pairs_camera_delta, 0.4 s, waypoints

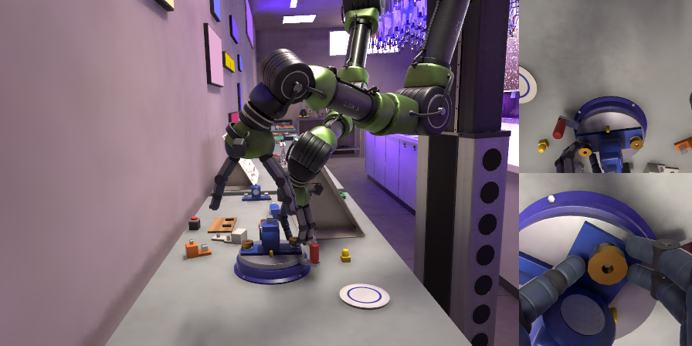R 90 162 971, 4 98 18, 54 13 -83, 31, tips 0 -24 145, 12 24 147, -12 23 146. L -13 57 705, 4 98 18, -96 -1 29, 126, tips 0 75 145, 12 -74 147, -12 -74 147. Base. Camera 415, -4 -98 -18

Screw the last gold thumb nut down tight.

R: position x=+0 y=+0 z=+0 rotation rx=+0.0 ry=-0.1 rz=+0.0 grip=-8 thumb thumb_x=+0 thumb_y=+4 thumb_z=+0 index index_x=+0 index_y=-5 index_z=+0 middle middle_x=+0 middle_y=-4 middle_z=+0 | L: position x=+0 y=+0 z=+0 | base forward=+0 left=+0 turn_left=+0.0
